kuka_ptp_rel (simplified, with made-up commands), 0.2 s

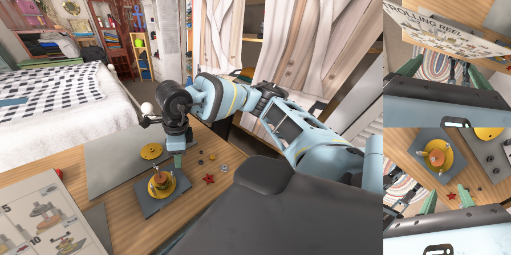R joints 112 50 -75 125 -86 100 21, 407 -202 162, 1 1 -100, 81 -59 0, 51. L joints 4 137 40 105 133 -86 40, 436 283 338, 0 0 -100, 0 -100 0, 110. Torso joints 407. Base. Head -42 39. Camera 178 -57 503, 58 -52 -63, -66 -75 0

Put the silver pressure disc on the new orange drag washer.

R: PTP_REL {A1 -0.42, A2 8.94, A3 0.80, A4 4.55, A5 0.94, A6 -0.57, A7 -4.32}
R: GRIP(47.5)
L: PTP_REL {A1 -0.07, A2 0.00, A3 -0.03, A4 0.00, A5 -0.03, A6 0.05, A7 -0.01}
